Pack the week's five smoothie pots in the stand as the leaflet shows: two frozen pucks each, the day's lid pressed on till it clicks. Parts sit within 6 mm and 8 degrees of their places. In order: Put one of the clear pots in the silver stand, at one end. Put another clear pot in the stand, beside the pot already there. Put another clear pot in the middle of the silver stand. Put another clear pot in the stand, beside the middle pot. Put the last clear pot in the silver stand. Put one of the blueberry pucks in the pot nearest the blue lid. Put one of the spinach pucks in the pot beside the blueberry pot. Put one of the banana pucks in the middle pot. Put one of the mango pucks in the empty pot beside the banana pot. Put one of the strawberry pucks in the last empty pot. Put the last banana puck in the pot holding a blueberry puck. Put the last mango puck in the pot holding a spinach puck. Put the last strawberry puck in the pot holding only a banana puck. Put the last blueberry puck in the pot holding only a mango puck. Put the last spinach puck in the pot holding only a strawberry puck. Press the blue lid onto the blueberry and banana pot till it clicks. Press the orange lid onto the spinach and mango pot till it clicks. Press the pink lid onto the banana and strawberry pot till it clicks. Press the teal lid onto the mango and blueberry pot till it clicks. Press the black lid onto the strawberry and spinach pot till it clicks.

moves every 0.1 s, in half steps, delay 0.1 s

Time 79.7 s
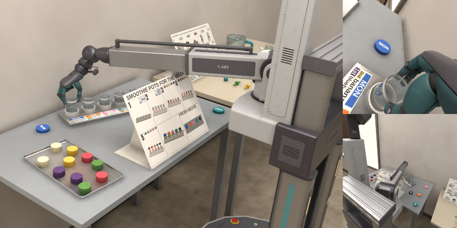C526 R400708697500600500414500449044t516515622i523575623m506573623r492529564l483531556e446655707

R502508501
R502510501
R500508500
R500508500
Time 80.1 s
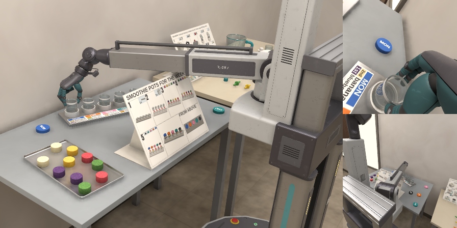C526 R400710697500600500414500449044t515515622i523575623m506573623r492529564l483531556e446657707

R503508500
R502510501
R502508504
hold
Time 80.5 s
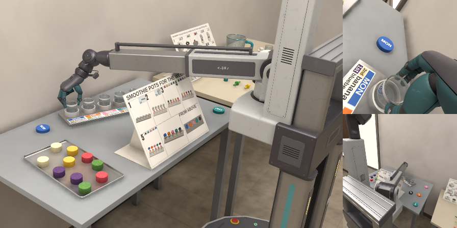C526 R400712697500600500414500449044t515515622i523575623m506573623r492529564l483531556e446659707

hold
R502498501t500515497i499490498m501493498
Rt500506499i500496499m500497499r500500499
Rt500499500i500501500m499500500r500500501
Rm499500500r499500500
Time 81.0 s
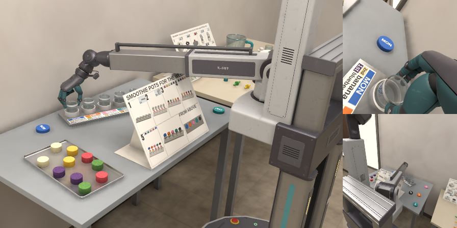C526 R400712697500600500414500449045t515514622i523575623m506573623r492529564l483531556e446659707

Rt500499500i500501500m500501500r500500499
Rt500499500r500500499
Rt500498500i500502500m500502500
Rt500494500i500506500m500507500r500500503l500500502
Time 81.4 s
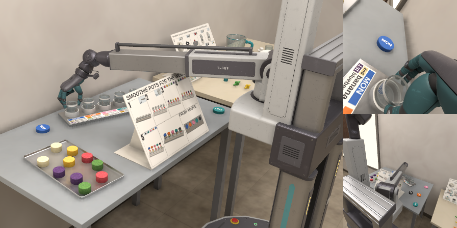C526 R400712697500600500414500449049t515512622i524577623m505575623r492529564l483531556e446659707

Rt500493500i500510500m500512500r499501505l499500505
Ri500509500m501511500r499501505l499500510
Rt500498500i500505500l500500506
Rt500501500r500501503l500501508
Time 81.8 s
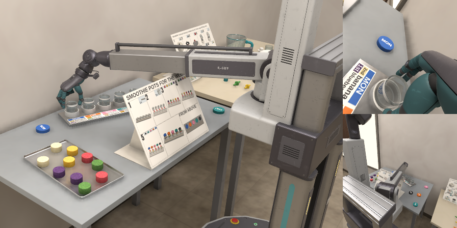C526 R400712697500600500414500449065t515506622i524586623m506585623r492530569l482531561e446659707

Rt500502500r500501503
Rr500501503l500501506
Rr500501503
Rr500501503
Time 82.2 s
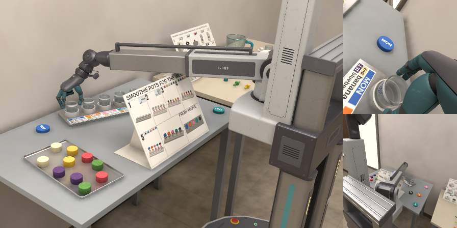C526 R400712697500600500414500449066t515507622i524588623m506587623r492531575l481531568e446659707

Rr500500502l501501502
Rt500501500i500501500m500499500r500500502
R499482502t500502500i500498500
R499460502t500505499i500499500m500498499r500499500l501500500
R502442494500502500500t500501500i500501500m500499500
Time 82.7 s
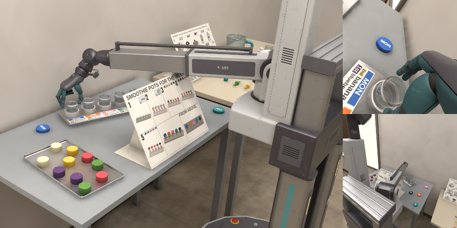C526 R400710697500600500414500449064t515508622i524587623m506587623r492532578l482532571e446658707

R507436482500506500500i500501500
R506450477500516500500i500499500
R505472475500528500500
R504484473500536500500l500501501
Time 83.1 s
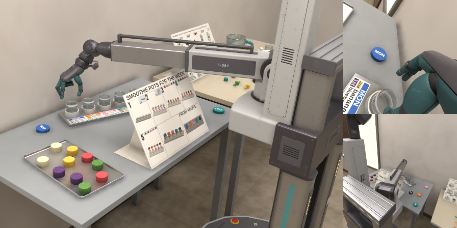C526 R401699693500600500410500457062t515509622i524587623m506586623r492531578l482532570e448648703

R506488464500536500500
R506488458500536500500
R504486457500536500500
R506486458502534501500
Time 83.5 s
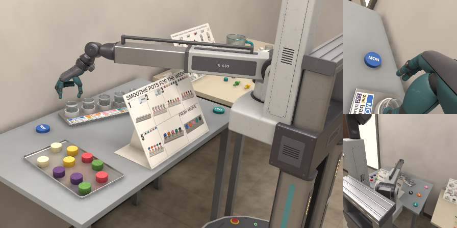C526 R402696684501600500401500484062t515509622i524586623m506586623r492531578l482532571e453645690

R506488458502534501500
R509490458500536500500
R510490459500536500500
R510488456500536500500
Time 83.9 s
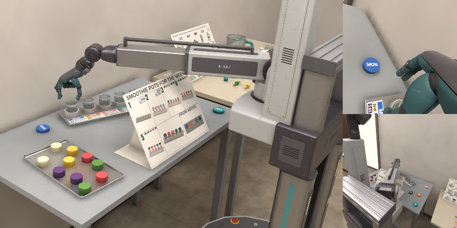C526 R404693675500600500401500510062t515509622i524586623m506586623r492531578l482532571e456643675

R508486455500534500500
R509486458500534500500
R507486459500536500500
R506486458500536500500
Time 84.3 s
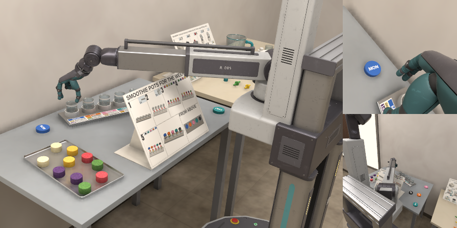C526 R406691665500600500407500536062t515509622i524586623m506586623r492531578l482532571e458641660

R507488457500536500500
R505492468500526500500
R502494481501516498500
R500496490500510497500
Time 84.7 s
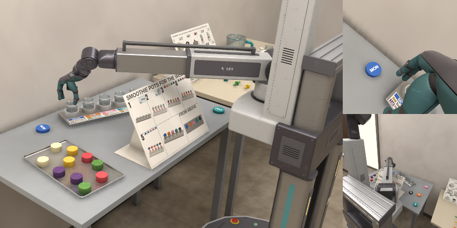C526 R407688657499600500417499556062t515509622i524586623m506586623r492531578l482532571e457639647

hold
R500500503500500500500
hold
hold
hold
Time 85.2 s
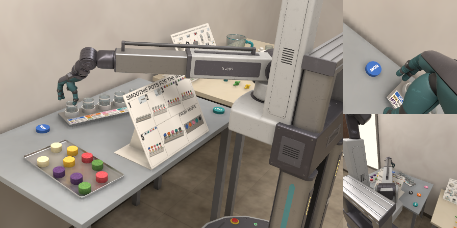C526 R407688656500600500419500559062t515509622i524586623m506586623r492531578l482532571e457638645

R502500504
B500501500
R502498507 B500502500
R502498507 B500503500
R504500508 B500504500
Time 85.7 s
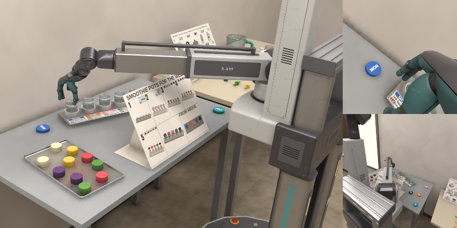C526 R407688656500600500419500559062t515509622i524586623m506586623r492531578l482532571e457638645

R505500509 B500504500
R505500509 B500504500
R507498511 B500505500
R507500511 B500505500
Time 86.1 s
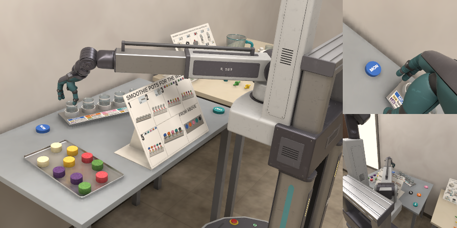C526 R407688656500600500419500559062t515509622i524586623m506586623r492531578l482532571e456638645

R507500511 B500506500
R508498512 B500507500
R508500512 B500507500
R509500515 B500507500
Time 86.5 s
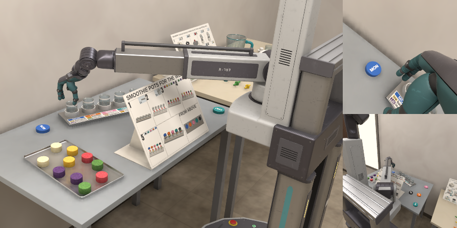C526 R407688656500600500419500559062t515509622i524586623m506586623r492531578l482532571e456638645

R510498516 B500508500
R512498517 B500509500
R512500517 B500509500
R510500519 B500510500
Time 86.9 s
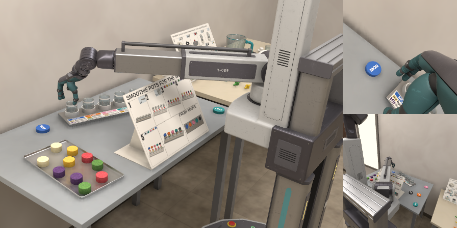C526 R407688656500600500419500559062t515509622i524586623m506586623r492531578l482532571e457638644

R512500520 B500510500
R513500519 B500511500
R515498520 B500511500
R512498520 B500512500
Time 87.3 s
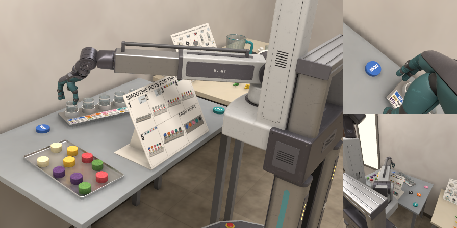C526 R407688656500600500419500559062t515509622i524586623m506586623r492531578l482532571e457638644

R515500523 B500512501
R515500523 B500512501
R515500523 B500513500
R515500523 B500514500
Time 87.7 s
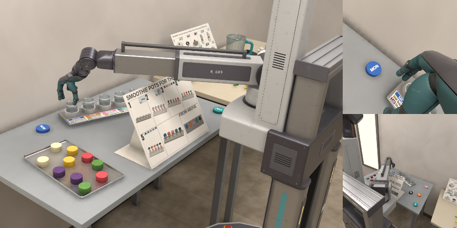C526 R407688656500600500419500558062t515509622i524586623m506586623r492531578l482532571e457638643

R516500524 B500514500
R517500527 B500514500
R518498528 B500514500
R518500525 B500514500
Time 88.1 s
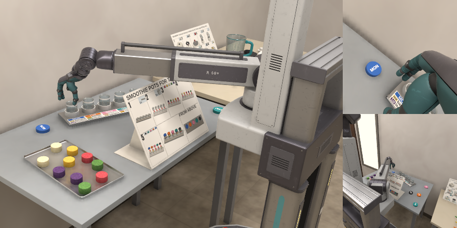C526 R407688656500600500419500558062t515509622i524586623m506586623r492531578l482532571e457638642

R517500527 B500515500
R517500527 B500516500
R517500527 B500516500
R520498527 B499516500
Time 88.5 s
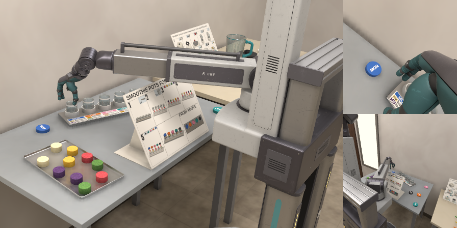C526 R407688656500600500419500558062t515509622i524586623m506586623r492531578l482532571e456638641

R520498529 B499516500
R520498529 B500516500
R520500529 B500517500
R520502529 B500517500
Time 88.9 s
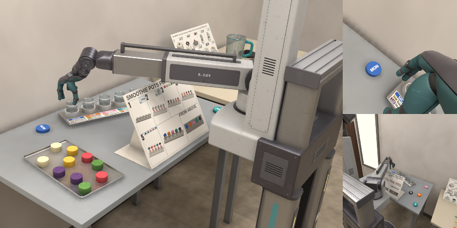C526 R407688656500600500419500558062t515509622i524586623m506586623r492531578l482532571e456638640

R520500529 B500517501
R521500531 B500517501
R521500531 B500518500
R520500529 B500518500
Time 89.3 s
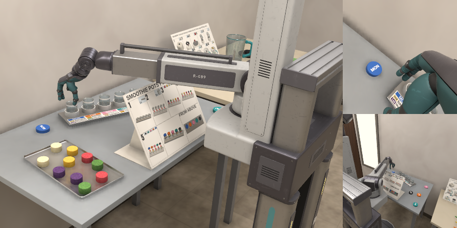C526 R407688656500600500419500558062t515509622i524586623m506586623r492531578l482532571e456638639

R519498531 B500518500
R520498529 B500517500
R523500532 B500517500
R523500532 B500518500
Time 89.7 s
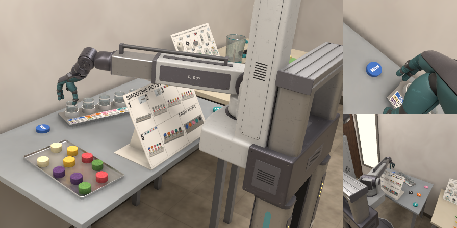C526 R407688656500600500419500558062t515509622i524586623m506586623r492531578l482532571e456638638

R520500532 B500518500
R519500531 B500518500
R521500531 B500518500
R521500531 B500518500
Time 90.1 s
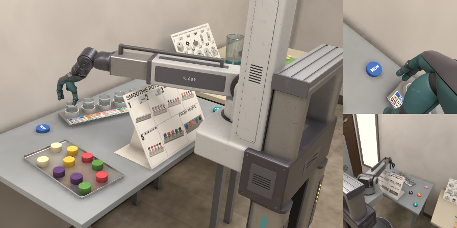C526 R407688656500600500419500558062t515509622i524586623m506586623r492531578l482532571e456638637

R521500531 B500517500
R521500531 B500517500
R521500531 B500517501
R520500529 B500518501
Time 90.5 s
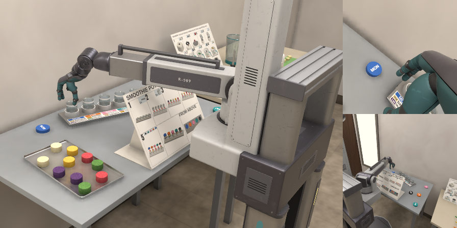C526 R407688656500600500419500558062t515509622i524586623m506586623r492531578l482532571e456638636

R520500529 B500518500
R520500529 B499517500
R520500529 B499517500
R521498531 B500517500
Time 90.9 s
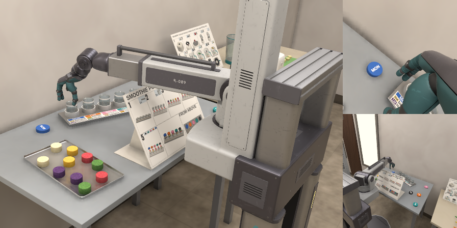C526 R406688655500600500419500558062t515509622i524586623m506586623r492531578l482532571e455638634

R520500529 B500516500
R518500528 B500516500
R518500528 B500516500
R517500527 B500515500
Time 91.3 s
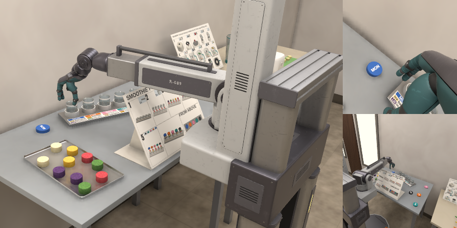C526 R407688655500600500419500558062t515509622i524586623m506586623r492531578l482532571e455638633

R518500528 B500515500
R518500528 B500515500
R516500524 B500515500
R516500524 B500514500
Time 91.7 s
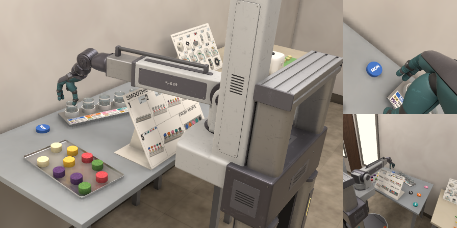C526 R406688655500600500419500558062t515509622i524586623m506586623r492531578l482532571e454638632

R517500527 B500514500
R516500524 B500514501
R515500523 B500514501
R515500523 B500513500
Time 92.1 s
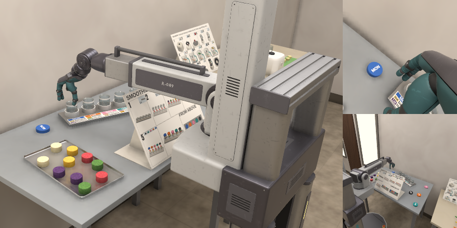C526 R406688655500600500419500558062t515509622i524586623m506586623r492531578l482532571e454638631

R515500523 B500512500
R513500522 B500511500
R513500522 B500511500
R513500519 B500511500
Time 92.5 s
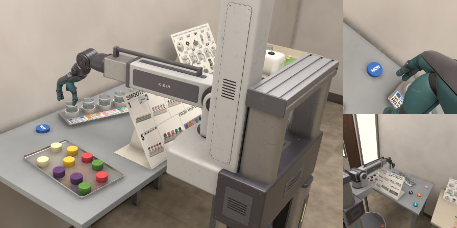C526 R406688655500600500419500558062t515509622i524586623m506586623r492531578l482532571e453638630

R512500517 B500511500
R513500519 B500510500
R512500517 B500510500
R512500517 B500509500
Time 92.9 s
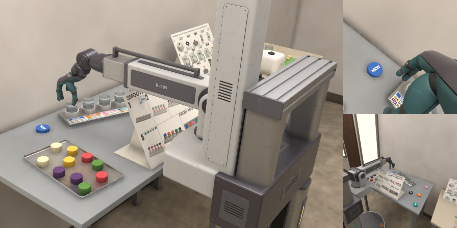C526 R406688655500600500419500558062t515509622i524586623m506586623r492531578l482532571e453638629

R508500515 B500508500
R510500516 B500508500
R508500515 B500508500
R507500514 B500507500
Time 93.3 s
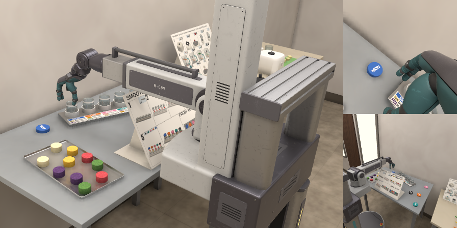C526 R406688655500600500419500558062t515509622i524586623m506586623r492531578l482532571e452638629

R508500512 B500506500
R507500511 B500506500
R507500511 B500506500
R505500509 B500505500
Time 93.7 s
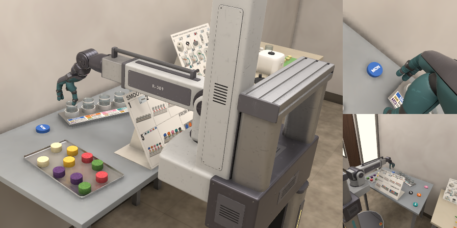C526 R406688655500600500419500558062t515509622i524586623m506586623r492531578l482532571e452638628

R505500509 B500504500
R504500508 B500503500
R503500505 B500503500
R503500505
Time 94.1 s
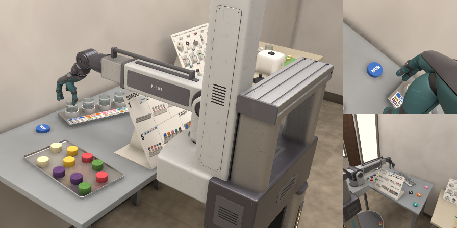C526 R406688655500600500419500558062t515509622i524586623m506586623r492531578l482532571e452638628

B500502500
R502500504
R500502503
hold
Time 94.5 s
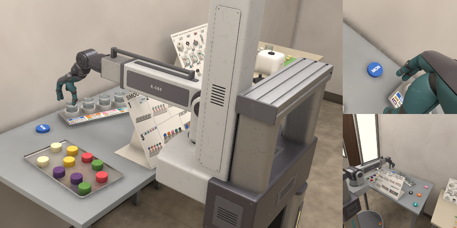C526 R406688655500600500419500558062t515509622i524586623m506586623r492531578l482532571e452638628

R500500503
hold
hold
R500502487500508500500
R500504472500518500500
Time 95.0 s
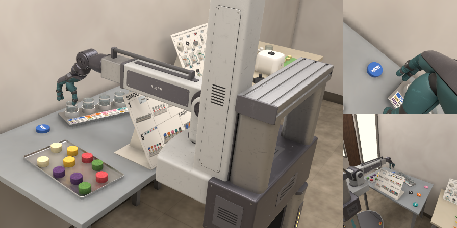C526 R406688655500600500419500559062t515509622i524586623m506586623r492531578l482532571e452638628

R502506454500526500500
R502508444500532500500
R500508440500534500500
R500508440500534500500
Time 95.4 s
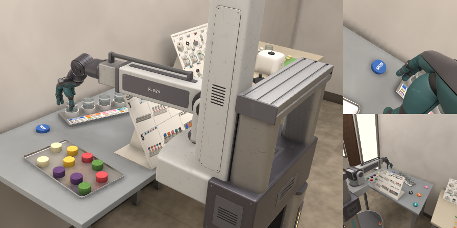C526 R407689644500600500433500574062t515509622i524586623m506586623r492531578l482532571e451639616

R502506442498534499500
R501506443498536499500
R496506442500536500500
R497506441500534500500
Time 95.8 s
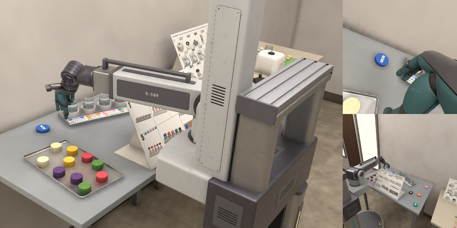C526 R407691631500600500455500589062t515509622i524586623m506586623r492531578l482532571e447640601

R499508442498534499500
R499508442498534499500
R498510443498534499500
R501512446498534499500
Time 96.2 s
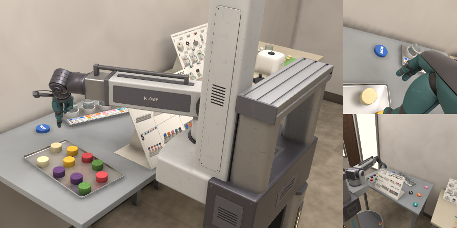C526 R407692617500600501480499598062t515509622i524586623m506586623r492531578l482532571e441642587

R502512444498536499500
R502510444498536499500
R504508449498534499500
R506510453498534499500
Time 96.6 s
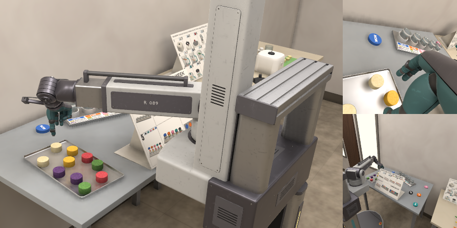C526 R407695605500600501506499600062t515509622i524586623m506586623r492531578l482532571e435644576

R508514452497534500500
R512520448497534500500
R517534439497534497500
R521550431497534497500
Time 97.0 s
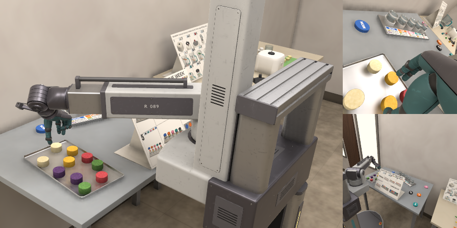C526 R410698593499600501532499595062t515509622i524586623m506586623r492531578l482532571e430646566

R523558435498536499500
R521554447498534499500
R515542463496526499500
R508528478496516499500
